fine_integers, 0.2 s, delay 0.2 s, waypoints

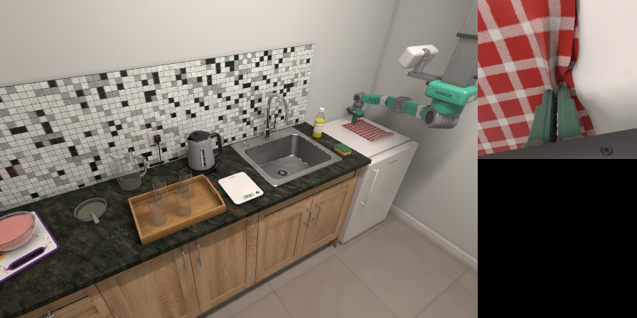R 644 -210 866, 0 -2 -100, 100 0 0, 4. Base. Camera -566 1566 1837, 72 -41 -57, -50 -87 -1
64354,-21048,86625,22061,22089,-235,408,0,0,0

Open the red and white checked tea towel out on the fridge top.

62976,-21061,89026,22106,22124,-223,557,3,32,0
